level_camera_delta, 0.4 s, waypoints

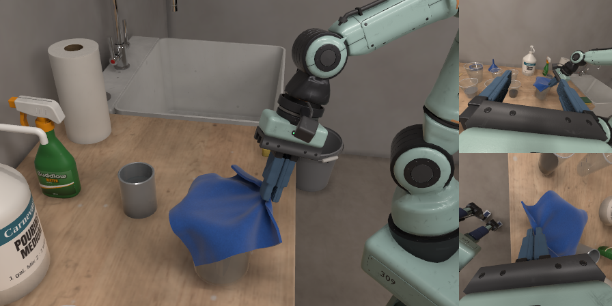R 77 465 540, -26 92 -28, -95 -29 -8, 5. L 309 266 313, -94 7 33, 33 -1 94, 94. Camera 643, 1 59 81, 100 -3 0

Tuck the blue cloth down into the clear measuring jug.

R502508499500500501502 L500500500
